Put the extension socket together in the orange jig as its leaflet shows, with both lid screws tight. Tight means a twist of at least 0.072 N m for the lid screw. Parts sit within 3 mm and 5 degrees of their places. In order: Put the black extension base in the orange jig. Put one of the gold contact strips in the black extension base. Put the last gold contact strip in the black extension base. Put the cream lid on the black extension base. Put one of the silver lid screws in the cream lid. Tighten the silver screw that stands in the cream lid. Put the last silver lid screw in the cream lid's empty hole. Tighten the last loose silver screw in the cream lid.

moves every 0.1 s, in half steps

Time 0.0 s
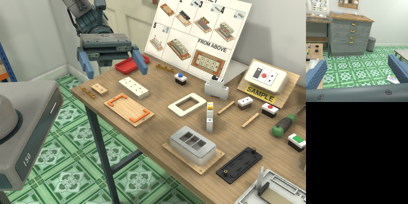C538 R480580386539513409412475459110e414495433

R500500500500500500460
R511506500502496504460
R526516500504488509467
R551532497509474516500
R577548497514462522500
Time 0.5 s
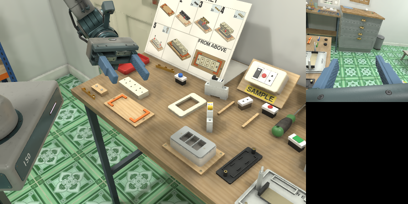C538 R488586386549522416421470446066e416495432

R597560497517454530500
R605566500519448533500
R606566502519444533500
R603566501519444533500
R599564503519446533500
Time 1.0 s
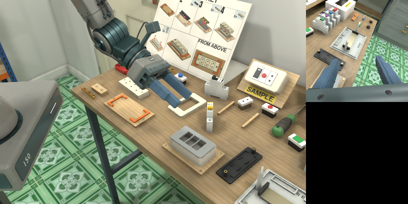C538 R516604386570552451467463413066e428497425

R595562502519448533500
R586556502515452530500
R576550500514456527500
R570546500513460525500
R567544499513462525500
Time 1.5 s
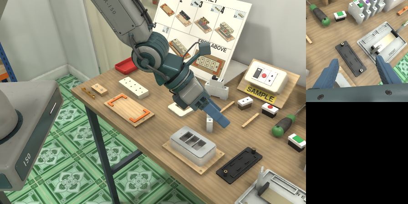C538 R538620387565575487513473405066e447502403

R567544499513462525500
R566544497513460525500
R563554499516458526500
R559564501517456530500e559600370
R541558500515462524500e547592408
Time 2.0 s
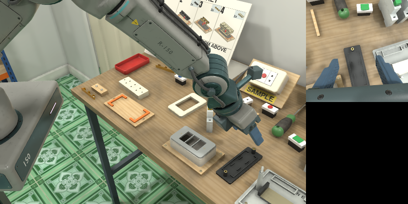C538 R554635387541589519552494415066e463519369

R518542501511474515500
R503522503507486506500
hold
R502502499
R500500500500500500500
hold
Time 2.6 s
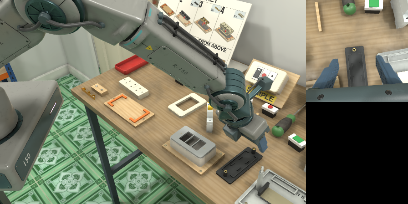C538 R555639387535590526560500420066e467529362

R500506500
R498514501
R496526502500498500500
R494538501
R491544500500498500500
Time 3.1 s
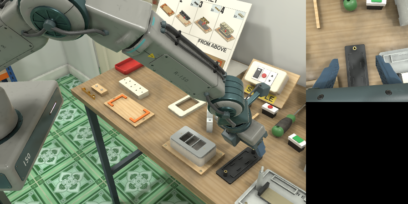C538 R554645388535590527561500421066e468532361

R491546500500496500500
R494544501
R497538499
R500526500
R500516500
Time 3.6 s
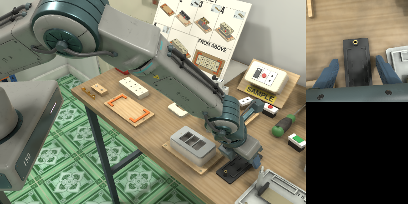C538 R553656388535590527562500422066e471539359

R500508500
hold
hold
R500498500500500500477
hold
